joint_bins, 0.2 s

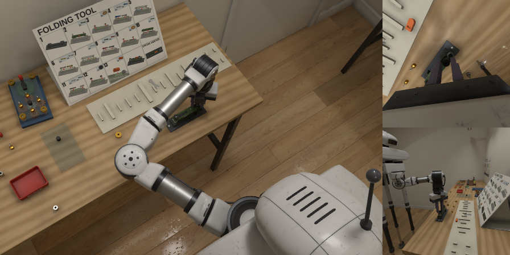R joints -34 92 81 106 85 98 145, 697 -157 914, 0 0 -100, -61 -79 0, 22. Torso joints 583. Base. Camera 193 325 2143, 32 -30 -90, -52 -85 10

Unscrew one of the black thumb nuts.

128 128 128 128 128 128 128 0 128 128 128 128
